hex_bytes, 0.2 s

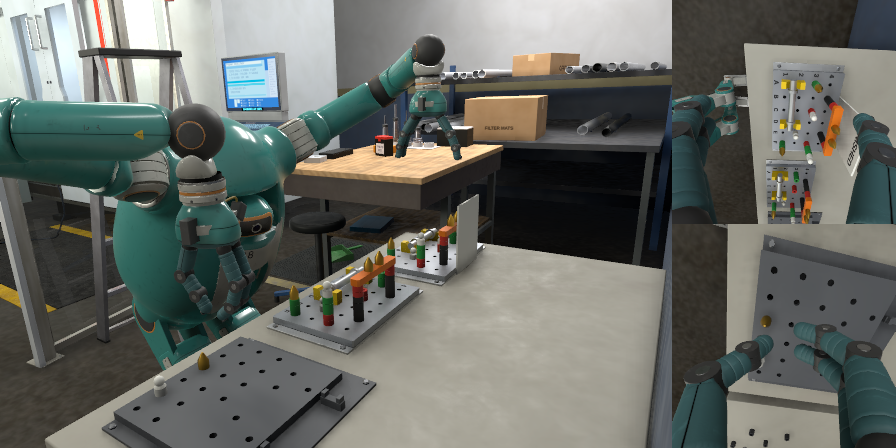R -178 282 610, 0 100 0, 94 0 -35, 18, tips 0 -19 145, 12 17 146, -12 17 146. L 217 164 1176, 0 100 0, 82 0 -58, 126, tips 0 75 145, 12 -74 147, -12 -74 147. Base. Camera 390, -1 27 96, 100 4 0

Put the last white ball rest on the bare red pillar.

6486F68CD8067FC74DDA2800800800800800800800800800800800800800800800000800800800800800800800800800800800800
